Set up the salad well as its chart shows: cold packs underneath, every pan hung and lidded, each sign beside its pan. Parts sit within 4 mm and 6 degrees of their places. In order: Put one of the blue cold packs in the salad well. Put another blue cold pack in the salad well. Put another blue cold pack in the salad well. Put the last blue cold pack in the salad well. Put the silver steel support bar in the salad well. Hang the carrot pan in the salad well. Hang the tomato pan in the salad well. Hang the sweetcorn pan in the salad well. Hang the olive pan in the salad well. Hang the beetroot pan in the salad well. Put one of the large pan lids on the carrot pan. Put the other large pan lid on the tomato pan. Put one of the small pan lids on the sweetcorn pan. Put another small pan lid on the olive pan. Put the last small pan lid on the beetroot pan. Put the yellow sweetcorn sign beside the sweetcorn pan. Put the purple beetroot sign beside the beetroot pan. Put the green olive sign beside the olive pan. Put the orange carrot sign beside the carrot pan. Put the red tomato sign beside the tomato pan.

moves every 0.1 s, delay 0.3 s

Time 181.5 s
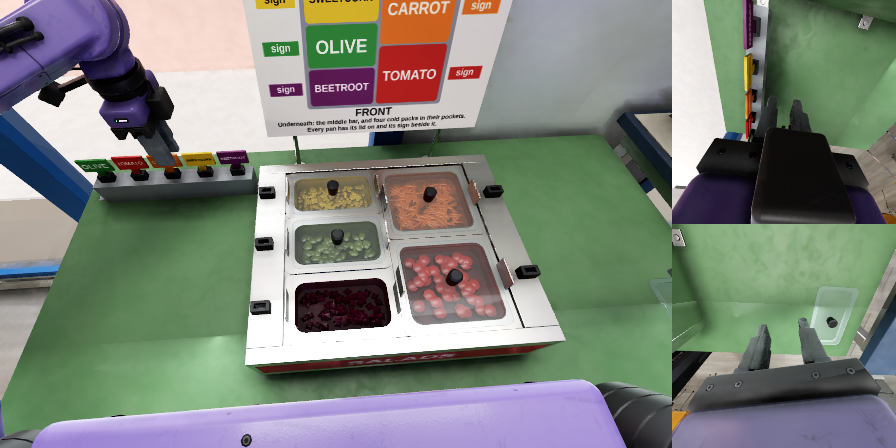C557 R639612296500600504596499526041e627581217 L428599350500600500506500400021e381555280 E496558

R540539491499509499500
R524551495499505499500
R510555497
R503552498
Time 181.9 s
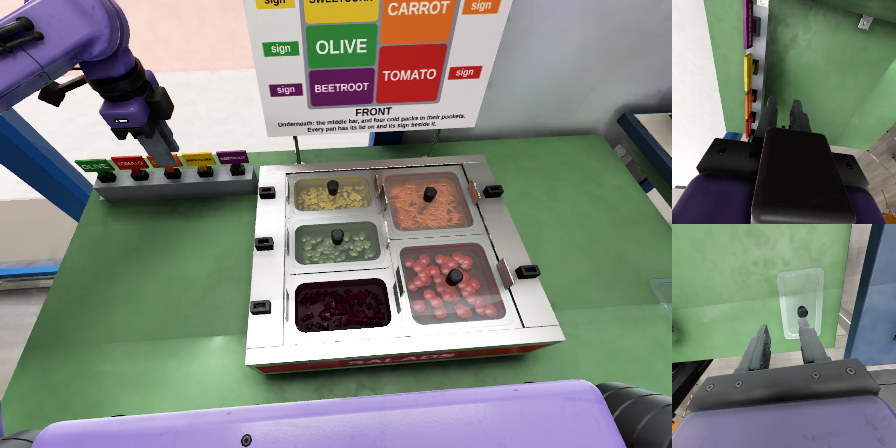C557 R659616290500600505600499510041e626582216 L428599350500600500506500400021e381555280 E496558

R501541499
R500529500
R500517500
hold
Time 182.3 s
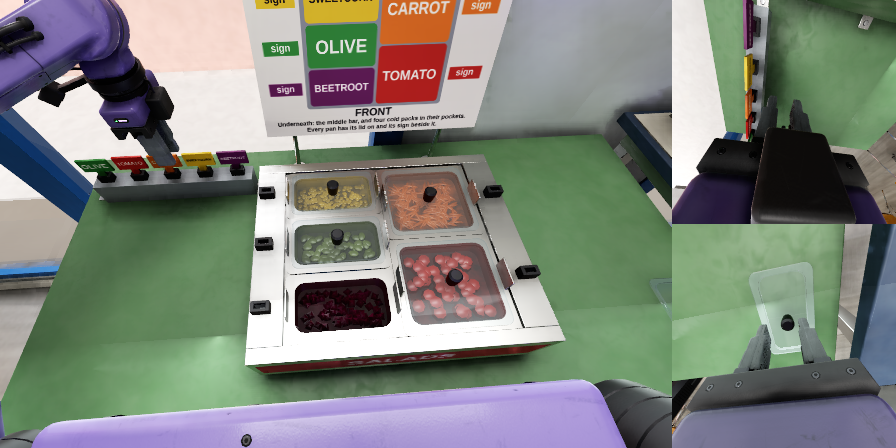C557 R665634289501600503600499506041e625588216 L428599350500600500506500400021e381555280 E496558

hold
hold
R502499498
R503499496500501500460
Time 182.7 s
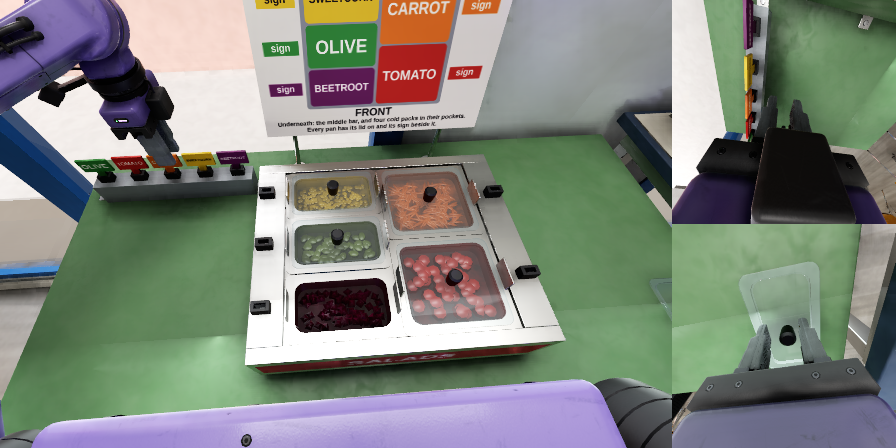C557 R665642289501600503600499506041e624590216 L428599350500600500506500400021e381555280 E496558

hold
hold
hold
hold
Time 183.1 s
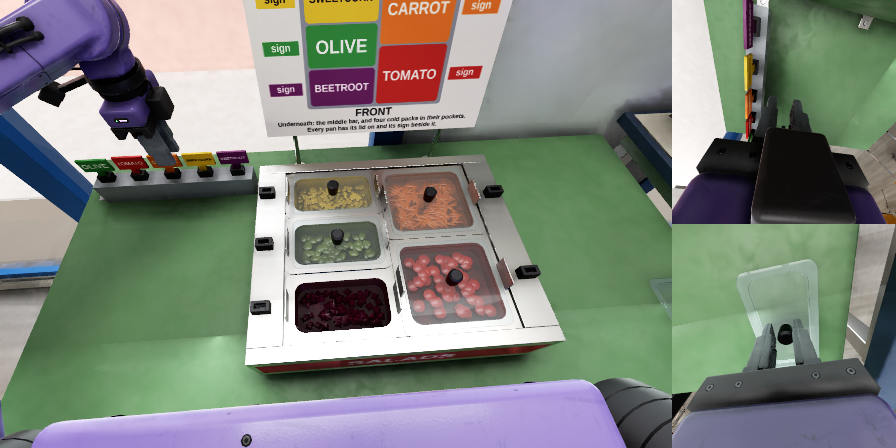C557 R665642288501600504600498505021e624590215 L428599350500600500506500400021e381555280 E496558

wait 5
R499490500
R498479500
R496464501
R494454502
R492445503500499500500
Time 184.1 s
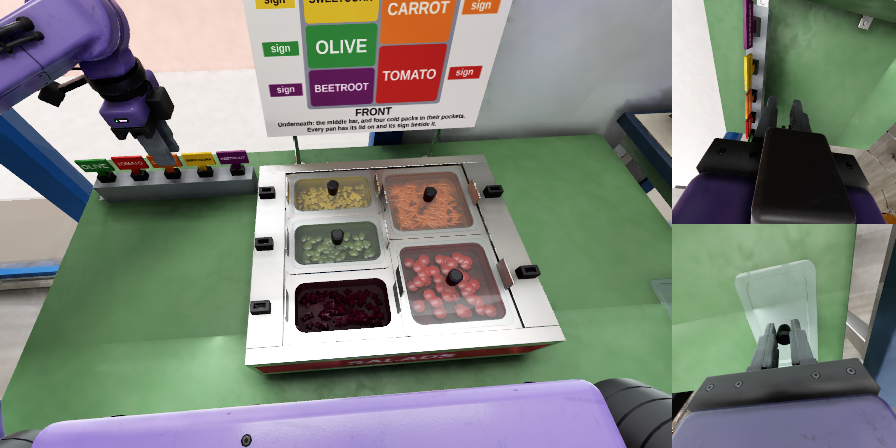C557 R665640288501600504600499505021e624590215 L428599350500600500506500400021e381555280 E496558

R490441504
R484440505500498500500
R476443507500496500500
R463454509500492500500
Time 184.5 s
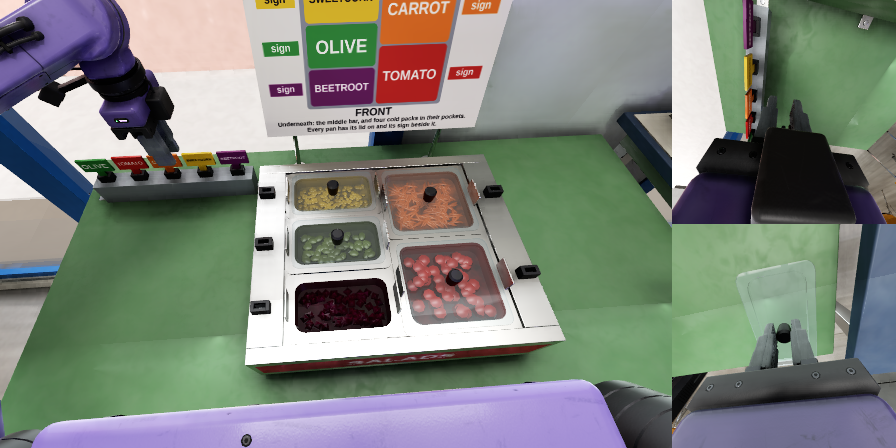C557 R664624288502600504600498505022e625585215 L428599350500600500506500400021e381555280 E496558

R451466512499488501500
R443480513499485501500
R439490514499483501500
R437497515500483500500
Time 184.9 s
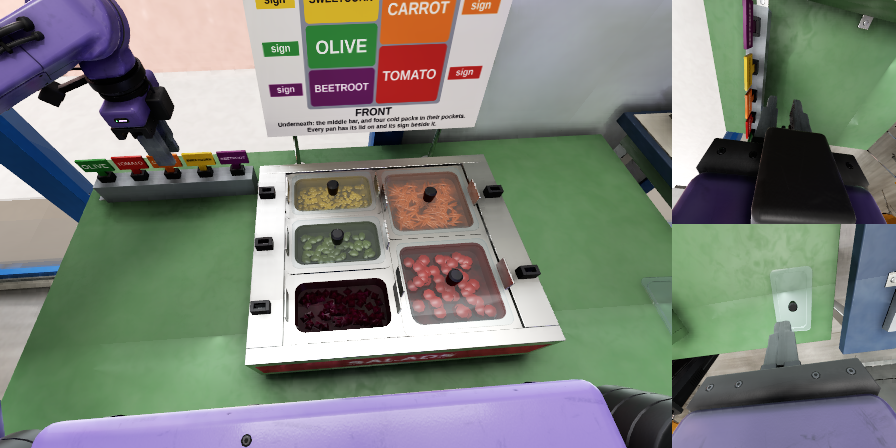C557 R654606291502600505599497511000e627577217 L428599350500600500506500400021e381555280 E496558

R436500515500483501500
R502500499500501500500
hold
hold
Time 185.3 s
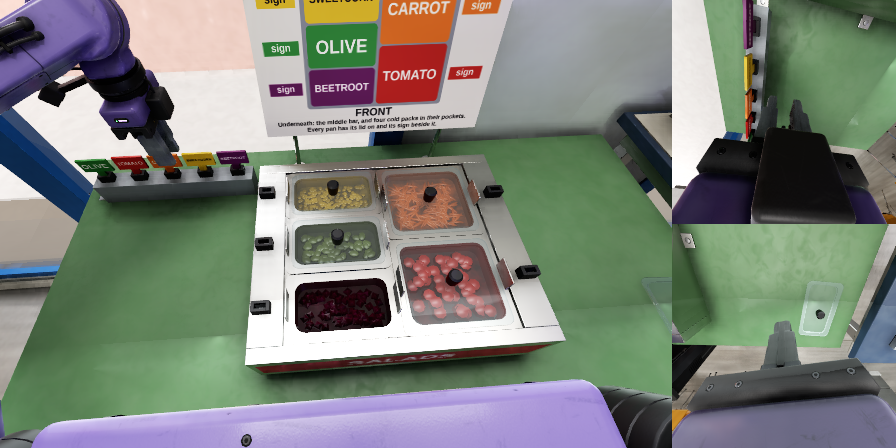C557 R634602297501600504595497530000e628576219 L428599350500600500506500400021e381555280 E496558

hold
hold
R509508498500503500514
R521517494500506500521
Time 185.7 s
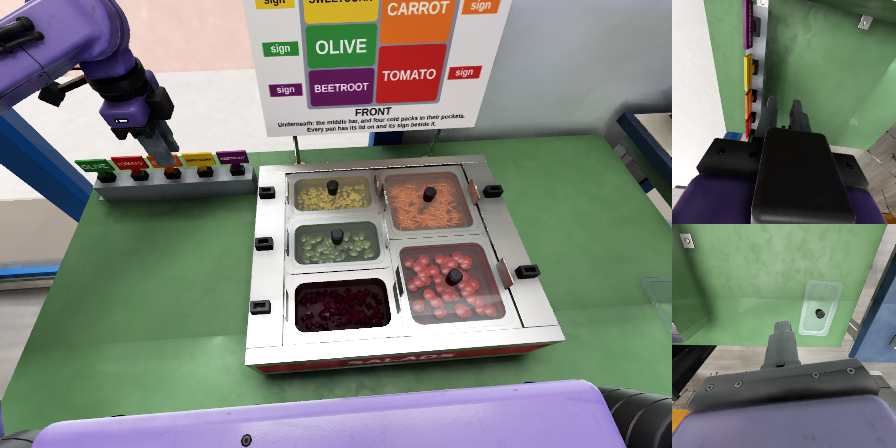C557 R637602296501600504596498527000e628576219 L428599350500600500506500400021e381555280 E496558

R533529489500510500500
R539535487500512500512
R541537486500513500500
R540538487500513500507
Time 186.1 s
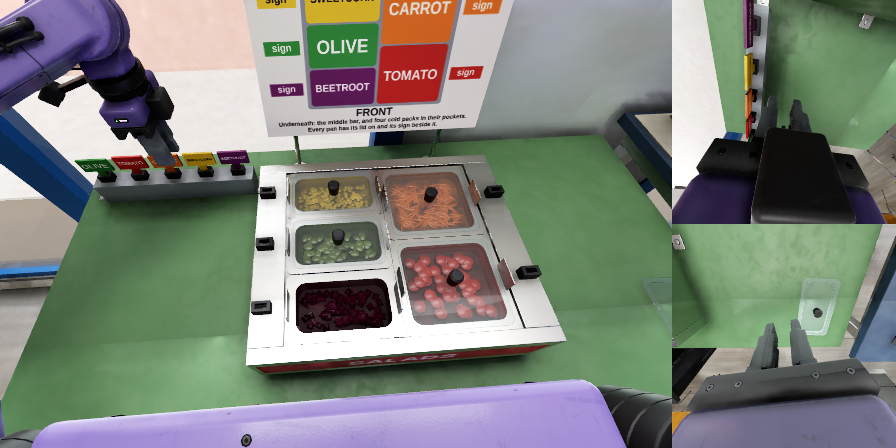C557 R642605294501600504597498523021e628577218 L428599350500600500506500400021e381555280 E496558

R534542489500512500500
R527546492500509500500
R517545494
R508537496501502499500
